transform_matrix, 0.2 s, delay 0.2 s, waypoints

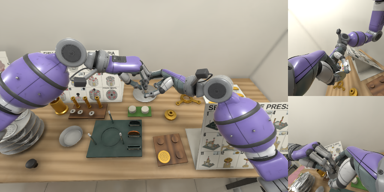R 423 -7 302, -16 89 -43, 98 17 0, 49, tips 15 14 124, 24 79 125, 6 78 126, -10 42 58. L 420 6 315, 7 -42 -90, -16 89 -43, 0, tips 15 -40 124, 24 -54 125, 7 -53 125, -10 -42 58. Base. Head 0 48. Camera 99 0 620, 67 0 -74, 0 -100 0
right matrix: -0.072 0.985 -0.157 0.423 0.419 0.173 0.891 -0.007 0.905 -0.001 -0.425 0.302; gripper: 0.049; thumb: 0.015 0.014 0.124; index: 0.024 0.079 0.125; middle: 0.006 0.078 0.126; ring: -0.010 0.042 0.058
left matrix: -0.985 -0.159 0.073 0.420 -0.175 0.890 -0.421 0.006 0.002 -0.427 -0.904 0.315; gripper: 0.000; thumb: 0.015 -0.040 0.124; index: 0.024 -0.054 0.125; middle: 0.007 -0.053 0.125; ring: -0.010 -0.042 0.058
base: 0.000 0.000 0.000
head: -0.001 0.838

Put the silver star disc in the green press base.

right matrix: -0.072 0.985 -0.157 0.422 0.419 0.173 0.891 -0.007 0.905 -0.002 -0.425 0.303; gripper: 0.052; thumb: 0.015 0.012 0.124; index: 0.024 0.080 0.126; middle: 0.006 0.080 0.126; ring: -0.010 0.041 0.059
left matrix: -0.985 -0.158 0.073 0.419 -0.174 0.890 -0.420 0.006 0.001 -0.427 -0.904 0.316; thumb: 0.017 -0.057 0.117; index: 0.021 -0.045 0.122; middle: 0.006 -0.044 0.120; ring: -0.010 -0.043 0.056
head: -0.001 0.824
